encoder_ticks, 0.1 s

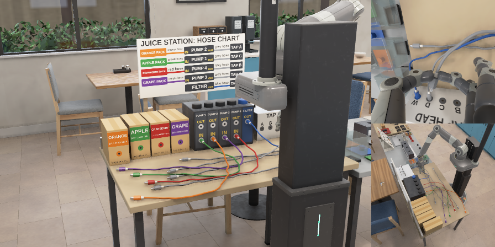R joints 69 71 47 106 -111 60 -67, 491 -319 919, -1 -23 -97, 7 97 -23, 7, tips 0 -10 158, 30 97 176, 0 20 160, -30 95 176. Torso joints 979. Base. Camera -1181 764 1508, 92 -28 -29, -30 -96 -2
2834,2861,2581,3255,784,2735,1288,7,0,-10,158,30,97,176,0,20,160,-30,95,176,979,0,0,2048

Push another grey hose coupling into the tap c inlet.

2791,2877,2559,3233,750,2721,1246,0,0,6,147,30,97,176,0,-8,144,-30,95,176,978,0,0,2048
